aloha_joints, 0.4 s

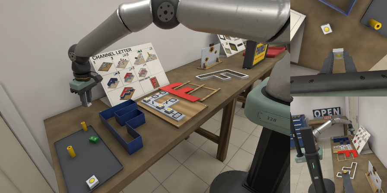R joints 49 68 -12 45 12 56 2, 489 -613 863, 11 -19 -98, 87 50 0, 23. Torso joints 520. Camera 608 33 1148, -51 -73 -44, -78 62 -12
[0.851, 1.180, -0.215, 0.788, 0.206, 0.972, 0.040, 0.21, 0.520]

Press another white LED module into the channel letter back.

[0.796, 0.915, -0.255, 1.300, 0.216, 0.745, 0.101, 0.00, 0.520]
